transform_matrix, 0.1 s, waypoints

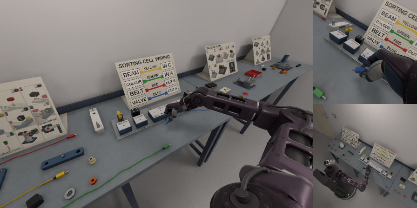R 454 -307 78, -4 30 -95, 99 13 0, 1, tips 12 30 104, 16 50 105, 5 38 52, -8 36 47, -18 35 43. Base. Head -30 38. Camera 125 -47 503, 68 -40 -62, -51 -86 0
matrix: -0.119 0.992 -0.041 0.454 0.944 0.125 0.304 -0.307 0.307 -0.002 -0.952 0.078; gripper: 0.001; thumb: 0.012 0.030 0.104; index: 0.016 0.050 0.105; middle: 0.005 0.038 0.052; ring: -0.008 0.036 0.047; little: -0.018 0.035 0.043
base: 0.000 0.000 0.000
head: -0.529 0.666

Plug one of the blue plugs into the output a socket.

matrix: -0.148 0.988 -0.038 0.463 0.967 0.153 0.206 -0.318 0.209 -0.006 -0.978 0.081; gripper: 0.000; thumb: 0.016 0.047 0.097; index: 0.016 0.033 0.098; ring: -0.008 0.034 0.048
base: 0.000 -0.001 0.000
